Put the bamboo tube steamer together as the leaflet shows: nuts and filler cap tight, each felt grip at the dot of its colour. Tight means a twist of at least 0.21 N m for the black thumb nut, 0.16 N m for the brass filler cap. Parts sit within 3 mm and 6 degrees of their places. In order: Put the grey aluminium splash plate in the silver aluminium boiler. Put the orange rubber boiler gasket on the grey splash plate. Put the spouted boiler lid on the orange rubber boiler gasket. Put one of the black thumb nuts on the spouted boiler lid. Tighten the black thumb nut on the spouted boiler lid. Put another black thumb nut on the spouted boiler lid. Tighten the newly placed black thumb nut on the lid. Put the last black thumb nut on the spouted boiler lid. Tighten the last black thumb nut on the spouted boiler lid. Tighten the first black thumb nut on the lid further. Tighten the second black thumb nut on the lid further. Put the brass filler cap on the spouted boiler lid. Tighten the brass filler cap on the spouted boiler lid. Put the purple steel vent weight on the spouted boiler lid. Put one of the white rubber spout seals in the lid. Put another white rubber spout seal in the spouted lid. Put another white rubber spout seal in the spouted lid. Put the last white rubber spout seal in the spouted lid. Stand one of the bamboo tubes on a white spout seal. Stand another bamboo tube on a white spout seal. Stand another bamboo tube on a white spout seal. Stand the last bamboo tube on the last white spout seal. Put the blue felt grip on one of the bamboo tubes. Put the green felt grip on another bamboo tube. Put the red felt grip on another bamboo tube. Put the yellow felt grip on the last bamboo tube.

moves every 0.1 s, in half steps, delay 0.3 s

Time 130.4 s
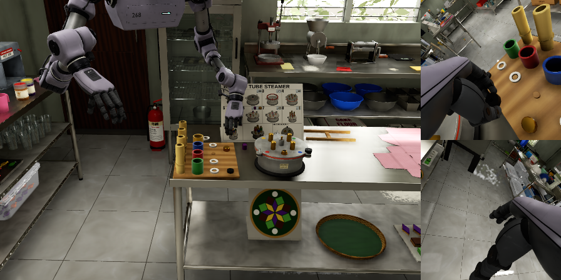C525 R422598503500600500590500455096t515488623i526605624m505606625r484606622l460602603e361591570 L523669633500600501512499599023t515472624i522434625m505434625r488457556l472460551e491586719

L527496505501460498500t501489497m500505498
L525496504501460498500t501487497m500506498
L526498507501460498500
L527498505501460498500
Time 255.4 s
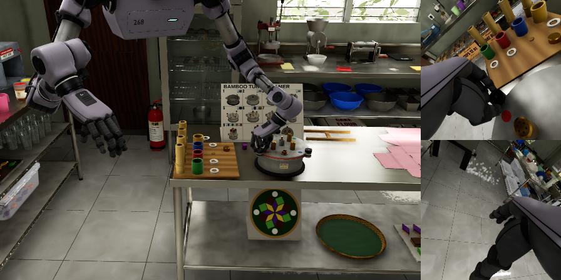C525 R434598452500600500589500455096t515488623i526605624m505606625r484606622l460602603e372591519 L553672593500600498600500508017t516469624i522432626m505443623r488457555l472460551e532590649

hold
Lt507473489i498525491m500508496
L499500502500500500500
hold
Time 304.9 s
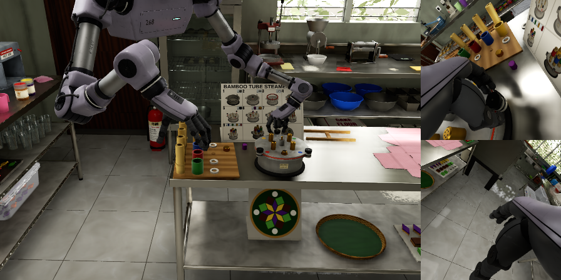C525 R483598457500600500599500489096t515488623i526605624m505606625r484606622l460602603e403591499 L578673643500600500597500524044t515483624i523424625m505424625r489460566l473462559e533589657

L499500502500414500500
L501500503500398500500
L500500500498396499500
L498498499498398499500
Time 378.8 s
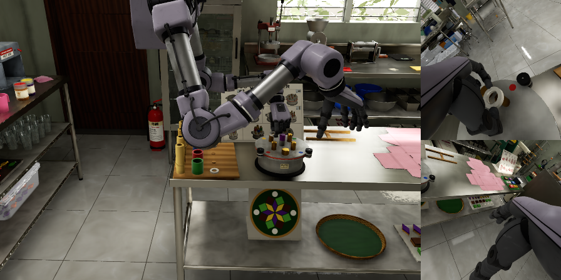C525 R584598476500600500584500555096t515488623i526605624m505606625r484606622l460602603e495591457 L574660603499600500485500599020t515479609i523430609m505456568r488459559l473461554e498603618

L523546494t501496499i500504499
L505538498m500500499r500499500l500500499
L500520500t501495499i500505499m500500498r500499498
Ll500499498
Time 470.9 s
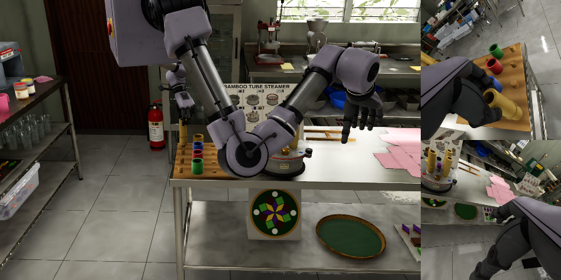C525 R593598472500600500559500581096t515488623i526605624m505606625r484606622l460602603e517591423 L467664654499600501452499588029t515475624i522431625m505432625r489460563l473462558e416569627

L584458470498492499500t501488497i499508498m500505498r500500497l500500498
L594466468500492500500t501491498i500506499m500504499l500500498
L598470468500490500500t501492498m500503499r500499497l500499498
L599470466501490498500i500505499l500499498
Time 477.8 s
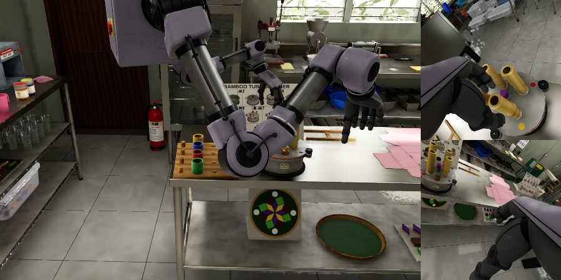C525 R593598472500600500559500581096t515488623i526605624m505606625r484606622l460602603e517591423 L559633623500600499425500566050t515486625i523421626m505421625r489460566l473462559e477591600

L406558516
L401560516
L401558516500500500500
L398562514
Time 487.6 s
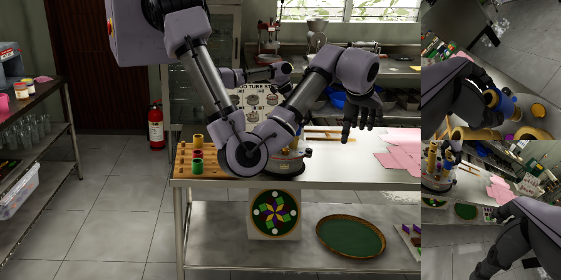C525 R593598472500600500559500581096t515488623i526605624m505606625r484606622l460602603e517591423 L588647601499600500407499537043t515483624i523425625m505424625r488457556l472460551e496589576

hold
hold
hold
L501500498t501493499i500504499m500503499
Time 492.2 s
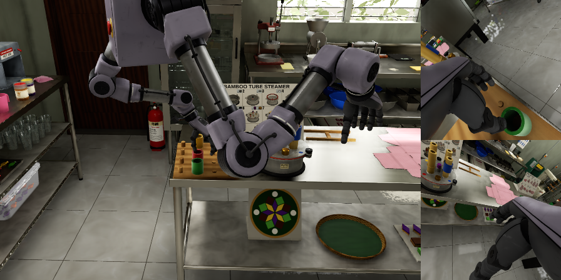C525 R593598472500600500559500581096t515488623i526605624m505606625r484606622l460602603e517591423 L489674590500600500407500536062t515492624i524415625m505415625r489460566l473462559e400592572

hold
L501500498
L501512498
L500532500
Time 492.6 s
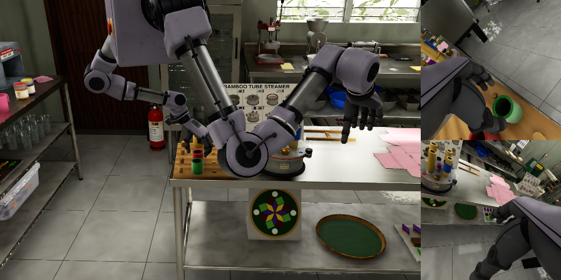C525 R593598472500600500559500581096t515488623i526605624m505606625r484606622l460602603e517591423 L486675591500600500407500536062t515492624i524415625m505415625r489460566l473462559e398591574

L499544502
L499544502
L499538502
L500532500
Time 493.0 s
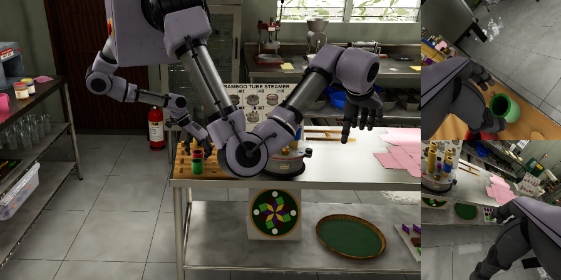C525 R593598472500600500559500581096t515488623i526605624m505606625r484606622l460602603e517591423 L486679591500600500407500536062t515492624i524415625m505415625r489460566l473462559e400592573

L500522500
hold
hold
hold
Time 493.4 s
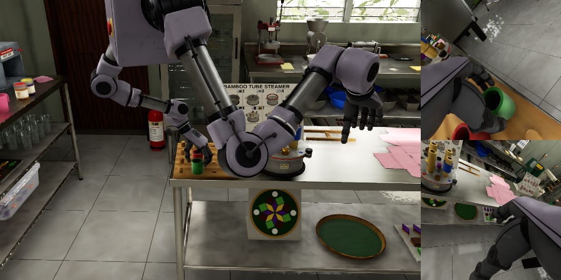C525 R593598472500600500559500581096t515488623i526605624m505606625r484606622l460602603e517591423 L486687591500600500407500536062t515492624i524415625m505415625r489460566l473462559e404594572

Lt500496500i500504500m500503500
Lt500492500i499507500m500507500
Lt500489500i499510500m500510500
Lt500495500i500505500m500505500
L502500501t500496500i500505500m500505500
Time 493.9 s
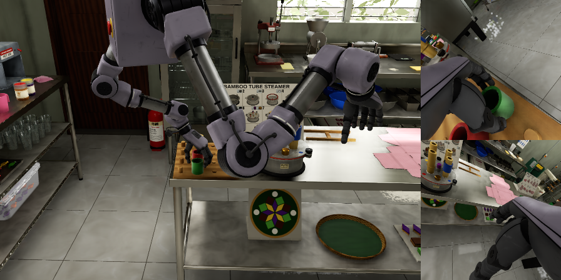C525 R593598472500600500559500581096t515488623i526605624m505606625r484606622l460602603e517591423 L486687591500600500407500536056t515489624i524418625m505418625r489460566l473462559e404595572

Lt500497500i500502500m500502500
Lt501485498i499508499m500507499r500500498l500500498
L500498500t502474494i499512498m500511497r500500497
L498484499l500500497
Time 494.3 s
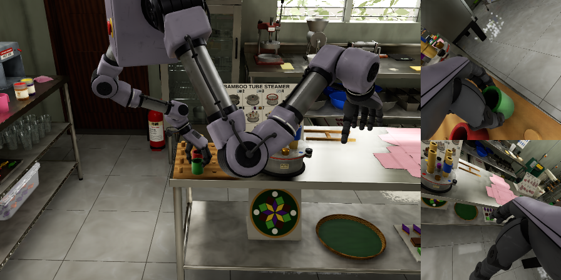C525 R593598472500600500559500581096t515488623i526605624m505606625r484606622l460602603e517591423 L486687591500600500407500536045t515484624i523424625m505424625r489460566l473462559e404595572

L497468501t502477495i499513498m500512497r500500497
L499454502t501482496i499511498m500511497r500500497l500500498
L503444504500498500500t501485497i499509498m500509498l500500498
L508426502500496500500t501488498i499507499m500507499r500500497l500500498
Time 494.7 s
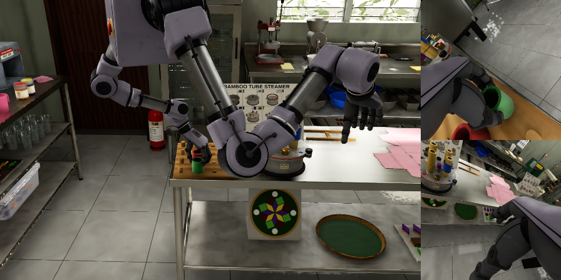C525 R593598472500600500559500581096t515488623i526605624m505606625r484606622l460602603e517591423 L486684591500600500407500536042t515481624i523425625m505424625r489460563l473462556e403594572

L512412504499494502500t501489499i500506499m500506499l500500498
L524404506500494500500t501490499i500505500r500499497l500499498
L538402509500494500500t501491499m500505499l500499498
L556408514500492500500t501491499i500504499r500499498
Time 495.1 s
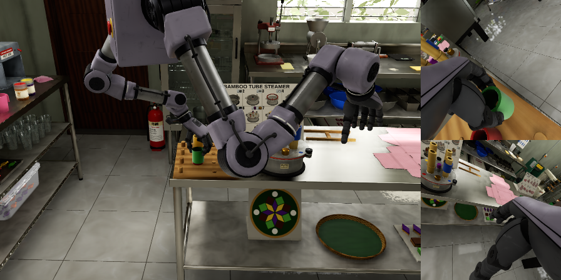C525 R593598472500600500559500581096t515488623i526605624m505606625r484606622l460602603e517591423 L487669592500600500406500534043t515483624i523426625m505424626r489460559l473462554e397589575

L572418518500492500500t501492499m500504499r500499499l500499499
L587432523500492500500t501493499
L597444526500492500500r500499501
L601456528500492500500t501490499m500505499
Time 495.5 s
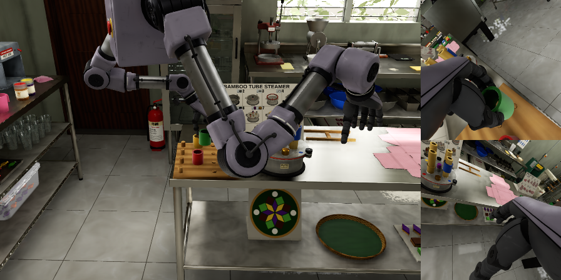C525 R593598472500600500559500580096t515488623i526605624m505606625r484606622l460602603e517591423 L496652594500600500404500530043t515483625i523426626m505425626r488459557l473461552e397589579

L599462527500492500500t501488499i500505500r500499500
L599462527500490500500t501487498m500506498l500499499
L598462529500490500500t501488498r500500499
L600462530500490500500t501490498r500500499
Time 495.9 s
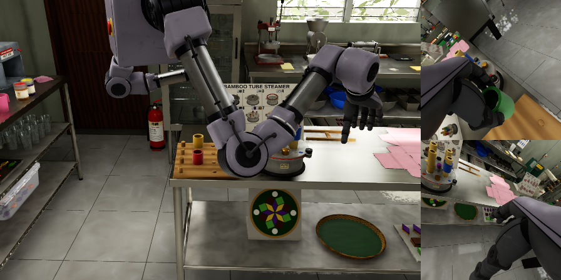C525 R593598472500600500559500580096t515488623i526605624m505606625r484606622l460602603e517591423 L518640600500600500403500523043t515483625i523425625m505425625r488457557l472461552e420600581

L600462533500492500500t500491499m500505499
L600464530501492498500t500492499i500505499
L596464528501492498500i500504499
L598462529502490501500
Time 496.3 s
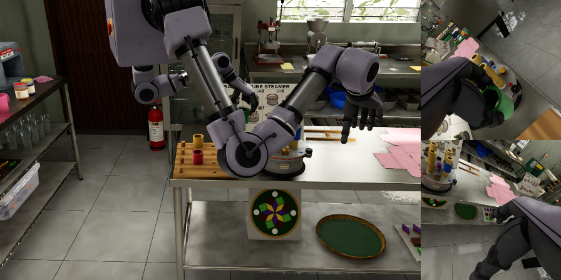C525 R593598472500600500559500580096t515488623i526605624m505606625r484606622l460602603e517591423 L536633606500600499401500517043t515483624i523425626m505425625r488457556l472460551e438604581

L599462532502490501500
L603462532501492498500t501490499
L603466532501492498500t501489499i500505500
L598474529501492498500
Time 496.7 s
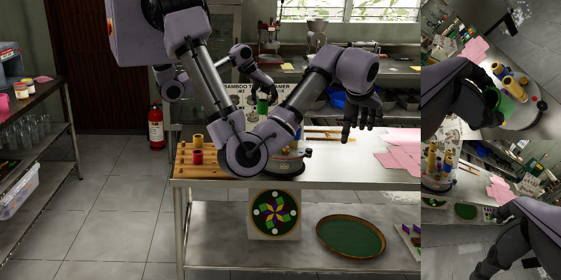C525 R593598472500600500559500580096t515488623i526605624m505606625r484606622l460602603e517591423 L557626612499600499401499511043t515483624i523426625m505425625r488457556l472460551e462602582

L596484528503492499500i500505499
L577508520503494499500t501491499
L558532515t501492499i500504499
L529546509501498498500t501493499m500504499r500500501l500500501
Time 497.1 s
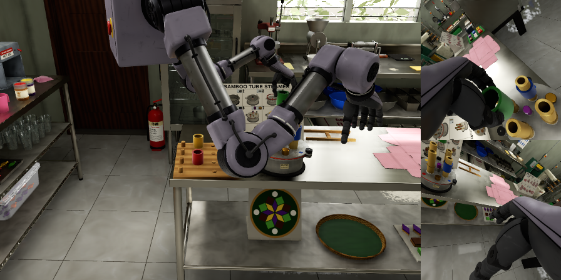C525 R593598472500600500559500580096t515488623i526605624m505606625r484606622l460602603e517591423 L578619619500600499400500505043t515483625i523425626m505424625r488457556l472460551e484594585

L512546504501498498500t501492499
L502530501t501491499m500505499
L498512499t501490499
Lr500500499l500500499
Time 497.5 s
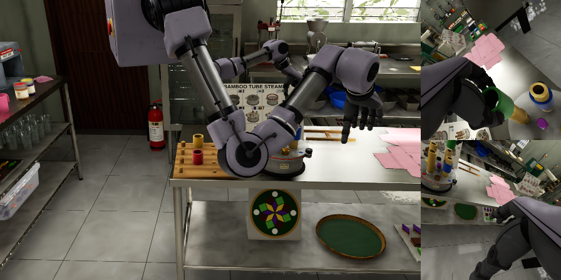C525 R593598472500600500559500581096t515488623i526605624m505606625r484606622l460602603e517591423 L589627622500600499400500503043t515483625i523426625m505425625r488457557l472460552e495587585

hold
hold
Lt500491499
L498502499
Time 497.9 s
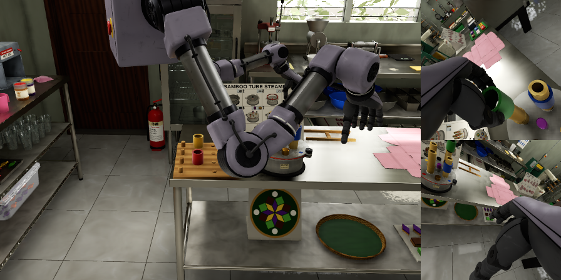C525 R593598472500600500559500581096t515488623i526605624m505606625r484606622l460602603e517591423 L589628621500600500400500503043t515483625i523426625m505425625r488457556l472460551e495587585

L497506501
L497510501
L500510500
L500510500
L500510500l500500501
L500512500r500500501
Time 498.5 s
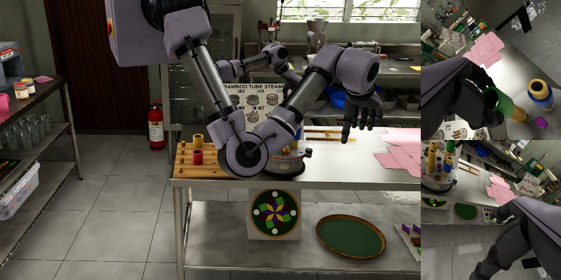C525 R593598472500600500559500581096t515488623i526605624m505606625r484606622l460602603e517591423 L588629621500600500400500503043t515483625i523426625m505425625r488457556l472460551e494588585

L500512500
L500510500
hold
L500502500
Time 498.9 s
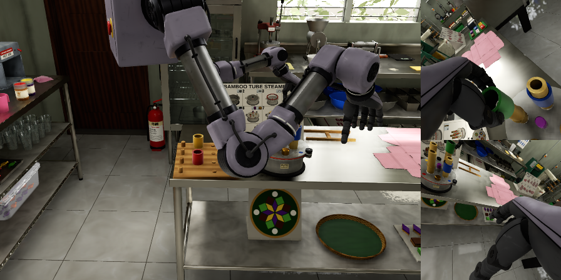C525 R593598472500600500559500581096t515488623i526605624m505606625r484606622l460602603e517591423 L588632621500600500400500503043t515483625i523426625m505425625r488457556l472460552e494588585

hold
hold
L500524500
L500548500
L499560497
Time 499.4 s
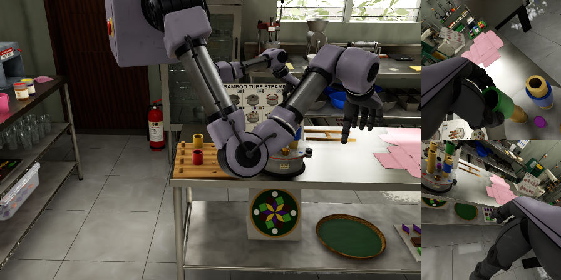C525 R593598472500600500559500581096t515488623i526605624m505606625r484606622l460602603e517591423 L588633621500600500400500503043t515483625i523426625m505425625r488457557l472460552e494588585

L500554496
L501546498
L500538500
L501530503
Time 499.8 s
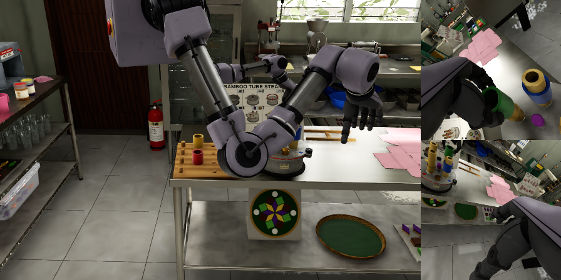C525 R593598472500600500559500581096t515488623i526605624m505606625r484606622l460602603e517591423 L588642621500600500400500503043t515483625i523426625m505425625r488457557l472460552e495588584

L500522500
L500512500
hold
hold
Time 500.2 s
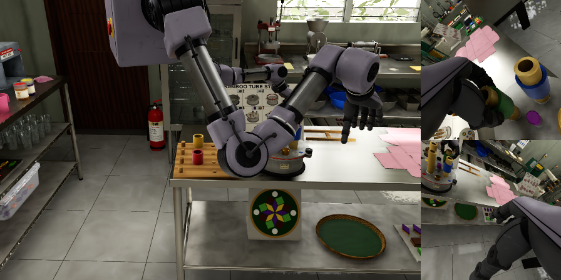C525 R593598472500600500559500581096t515488623i526605624m505606625r484606622l460602603e517591423 L588650621500600500400500503043t515483625i523426625m505425625r488457557l472460552e496587584

L500500500
Lt501494499i500503500m500504499
L500500500t500498500i500501500m500501500
Lt500501500i500499500m500499500
hold
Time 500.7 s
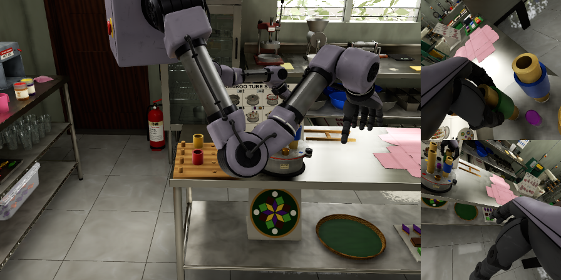C525 R593598472500600500559500581096t515488623i526605624m505606625r484606622l460602603e517591423 L588651621500600500400500503043t515483625i523426625m505425625r488457557l472460552e496587584

Lt500501500i500499500m500499500
Li500499500m500499500
Lt500503500i500497500m500497500
Lt500506500i501493500m500494500r500501503l500501502
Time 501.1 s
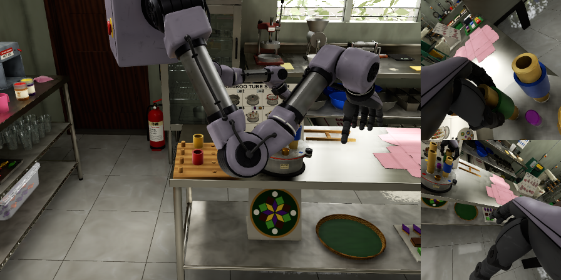C525 R593598472500600500559500581096t515488623i526605624m505606625r484606622l460602603e517591423 L588651621500600500400500503046t515485625i523424626m505423626r488457557l472460552e496587584

Lt500507500i501491500m500492500r500501505l501502505
Lr500501505l501502506
Li500497500m500497500r500501505
Lr500502504l500501503
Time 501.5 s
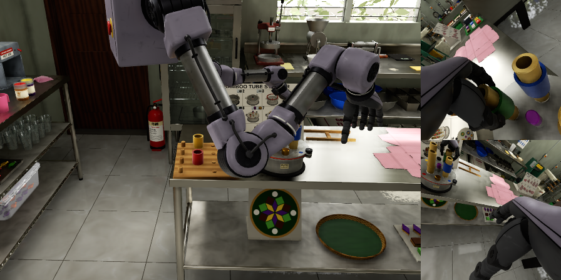C525 R593598472500600500559500581096t515488623i526605624m505606625r484606622l460602603e517591423 L588651621500600500400500503057t515490625i524418626m505417626r488458560l473461554e496587584

hold
L500498500r500501502
L500494500t500499500
L500478500
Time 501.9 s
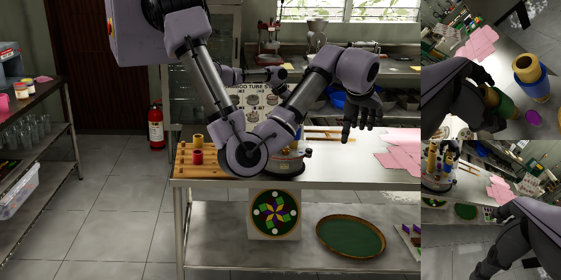C525 R593598472500600500559500581096t515488623i526605624m505606625r484606622l460602603e517591423 L588651621500600500400500503063t515492625i524415626m505415626r489460565l473463559e496587584

L499460502
L499438502
L497424501499504502500
L488410498499514502500
